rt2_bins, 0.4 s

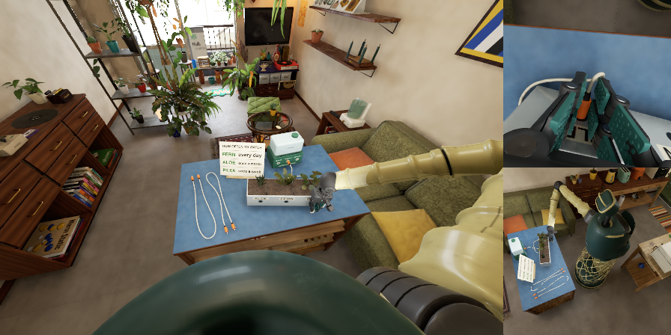R 496 -426 62, 7 -2 -100, 21 98 0, 14. Base. Head -11 48. Camera 129 -17 852, 66 -13 -74, -20 -98 0

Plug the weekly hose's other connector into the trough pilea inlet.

0 128 128 128 129 128 129 196 128 128 128 128 128
